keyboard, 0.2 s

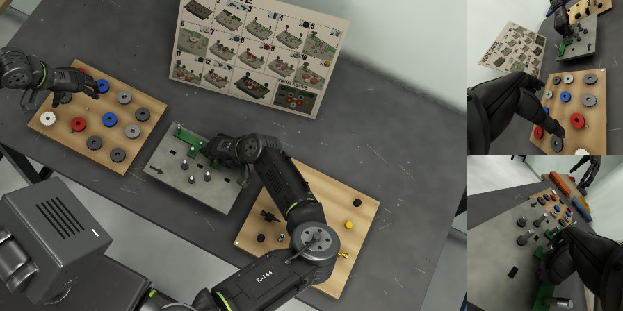R 62 1355 504, -1 100 2, -90 -1 43, 10, tips 14 24 90, 15 54 91, 5 38 53, -8 36 47, -18 35 43. L -283 1252 614, 0 100 0, -95 0 -30, 81, tips 13 10 103, 18 -89 104, 3 -90 105, -11 -90 102, -24 -88 86. Base. Camera 1396, 7 93 36, 100 -8 0

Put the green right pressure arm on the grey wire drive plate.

R> f5 l1 x10
